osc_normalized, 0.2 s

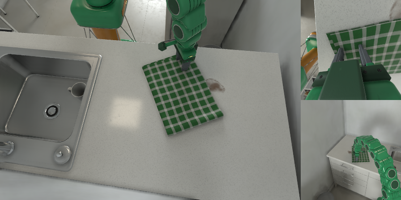R 543 -432 927, 3 0 -100, 45 -89 1, 49. Camera 491 -854 1564, -9 34 -93, 99 13 -5

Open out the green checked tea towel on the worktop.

[-0.190, 0.097, -0.003, 0.001, 0.000, 0.214, -0.05]
